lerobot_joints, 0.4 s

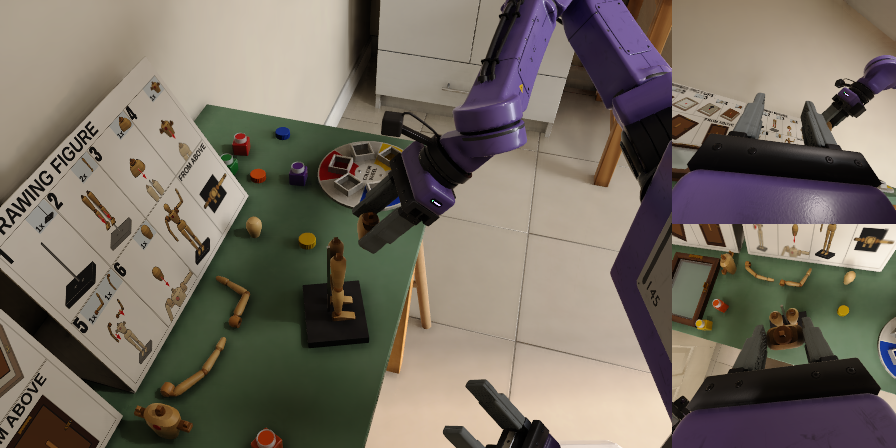R joints 147 61 49 139 52 73 55, 470 -181 189, 67 7 -74, 10 -99 0, 50. L joints 65 47 58 129 -134 114 89, 370 75 153, 64 -33 69, -52 -85 8, 52. Torso joints 606. Base. Camera 527 435 807, -2 -71 -71, -100 2 0
{"right_j1.pos": 146.6, "right_j2.pos": 60.9, "right_j3.pos": 48.6, "right_j4.pos": 139.4, "right_j5.pos": 52.3, "right_j6.pos": 73.3, "right_j7.pos": 55.0, "right_grip.pos": 53, "left_j1.pos": 64.7, "left_j2.pos": 47.0, "left_j3.pos": 57.8, "left_j4.pos": 128.7, "left_j5.pos": -134.0, "left_j6.pos": 114.3, "left_j7.pos": 88.5, "left_grip.pos": 55, "t1.pos": 605.7, "forward.pos": 0.0, "left.pos": 0.0, "turn_left.pos": 0.0}

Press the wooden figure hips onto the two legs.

{"right_j1.pos": 143.1, "right_j2.pos": 57.1, "right_j3.pos": 49.4, "right_j4.pos": 133.9, "right_j5.pos": 53.0, "right_j6.pos": 70.1, "right_j7.pos": 55.3, "right_grip.pos": 42, "left_j1.pos": 64.7, "left_j2.pos": 47.0, "left_j3.pos": 57.8, "left_j4.pos": 128.6, "left_j5.pos": -134.0, "left_j6.pos": 114.3, "left_j7.pos": 88.6, "left_grip.pos": 55, "t1.pos": 605.7, "forward.pos": 0.0, "left.pos": 0.0, "turn_left.pos": 0.0}
